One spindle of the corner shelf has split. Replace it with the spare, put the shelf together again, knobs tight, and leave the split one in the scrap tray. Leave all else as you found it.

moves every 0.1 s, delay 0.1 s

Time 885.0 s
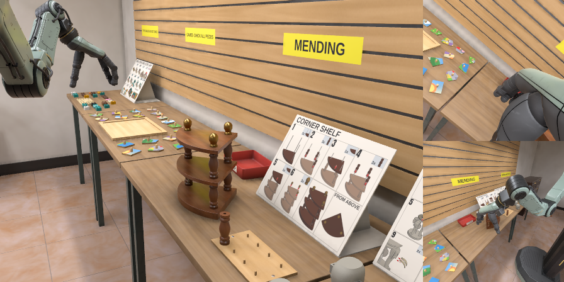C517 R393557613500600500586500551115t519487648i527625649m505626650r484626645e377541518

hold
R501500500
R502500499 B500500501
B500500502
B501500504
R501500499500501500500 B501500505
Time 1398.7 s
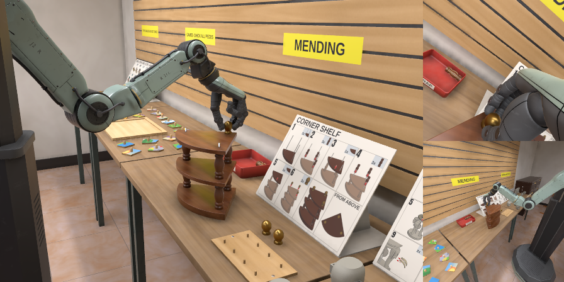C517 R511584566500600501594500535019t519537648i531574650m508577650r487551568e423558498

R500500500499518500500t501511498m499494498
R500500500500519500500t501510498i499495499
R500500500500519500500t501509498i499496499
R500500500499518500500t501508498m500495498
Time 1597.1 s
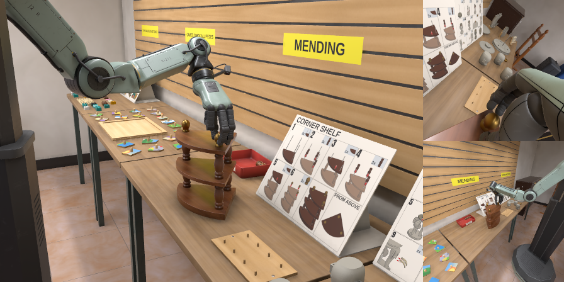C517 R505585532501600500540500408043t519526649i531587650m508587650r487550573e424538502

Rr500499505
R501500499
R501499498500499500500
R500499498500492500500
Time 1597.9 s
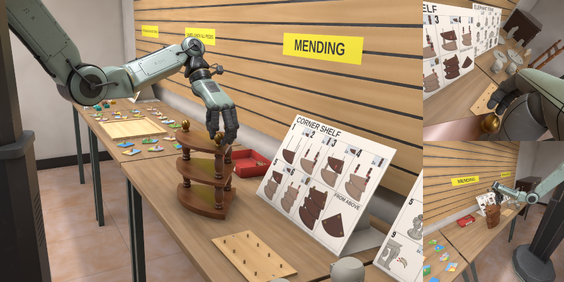C517 R505584532500600500562500422045t519524648i531588650m508588650r487549580e419543497

R500500499500462500500
R500500500500463499500
R500500500501463499500
R499500500501464500500
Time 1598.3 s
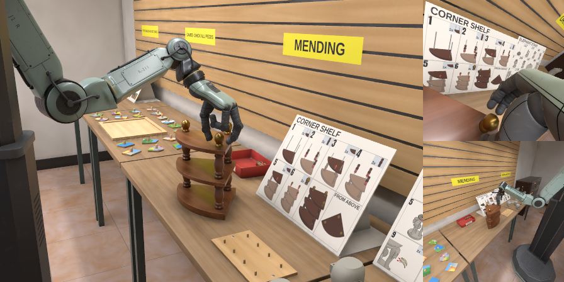C517 R505584532500600499595500468045t519524648i531588650m508588650r487549580e410550486

R499500499501466500500
R500500499501467500500
R500501500501467500500
R500500500501467500500
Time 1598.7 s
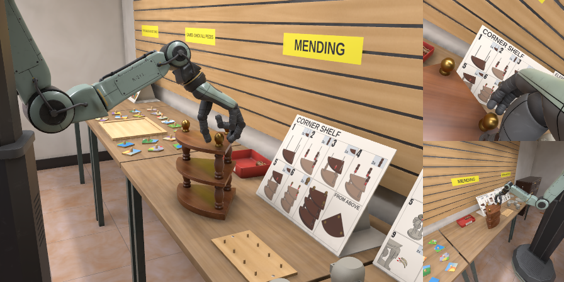C517 R505584532500600499598500522045t519524648i531588650m508588650r487549580e406553478

R500500500501468500500
R501500500501467500500
R501500500501466501500
R500500500501466501500
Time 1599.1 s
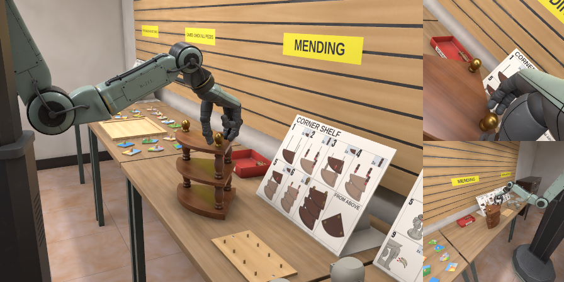C517 R505584532501600499574500567045t519524648i531588650m508588650r487549580e410552475

R500500500501465501500
R500500500500463501500
R500500500500462501500
R500500500500463501500
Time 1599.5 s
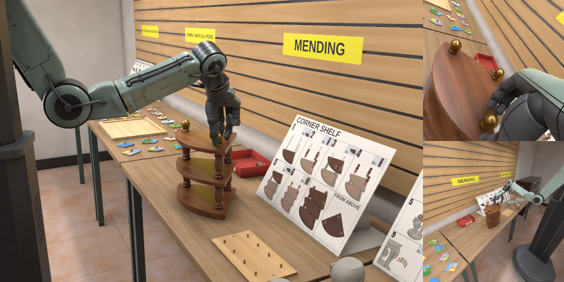C517 R505584532501600500529500596045t519524648i531588650m508588650r487549580e421548475

R500499500500463501500
R500499500500462501500
R500499500500462502500
R500499501500463502500
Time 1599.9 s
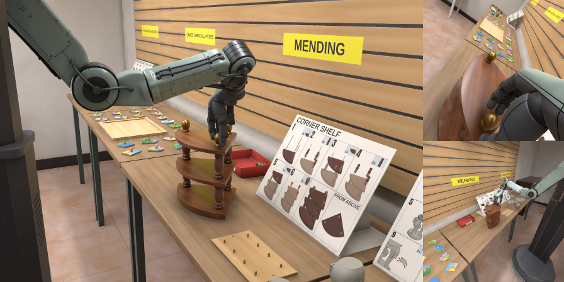C517 R505585531501600500471500596045t519524648i531588650m508588650r487549580e436538479

R500499501500463501500
R500499500499463500500
R500499499499465500500
R499498500499467501500
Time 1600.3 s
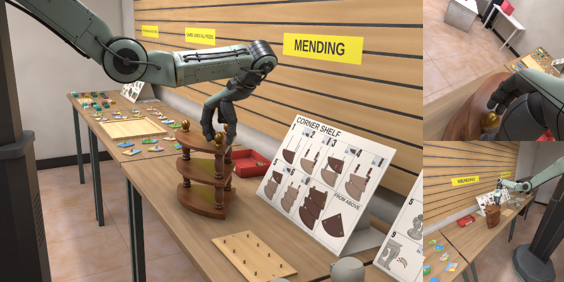C517 R505585531500600500423500564045t519524648i531588650m508588650r487549580e451524487

R499498500500472501500
R499498501500478500500
R499499500499487500500
hold
